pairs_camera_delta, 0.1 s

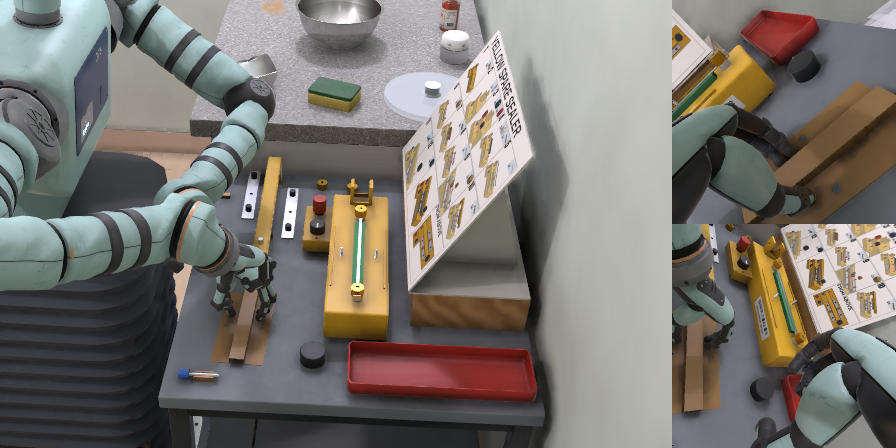R -128 104 1215, -4 80 60, 74 -38 55, 32, tips 13 9 92, 13 70 92, 5 37 62. L -146 142 1392, -5 87 50, -100 -8 4, 32, tips 13 -17 105, 18 -62 105, 3 -61 105. Base. Camera 1769, 4 -80 -60

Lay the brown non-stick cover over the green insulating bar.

R: position x=+0 y=+0 z=+0 grip=+1 thumb thumb_x=+0 thumb_y=+0 thumb_z=+0 index index_x=+0 index_y=+0 index_z=+1 middle middle_x=+0 middle_y=+0 middle_z=+0 | L: position x=+0 y=+0 z=+0 rotation rx=+0.1 ry=-0.4 rz=-0.3 grip=-5 thumb thumb_x=+0 thumb_y=-5 thumb_z=+0 index index_x=+0 index_y=+3 index_z=+0 middle middle_x=+0 middle_y=+3 middle_z=+0 | base forward=+0 left=+0 turn_left=+0.0
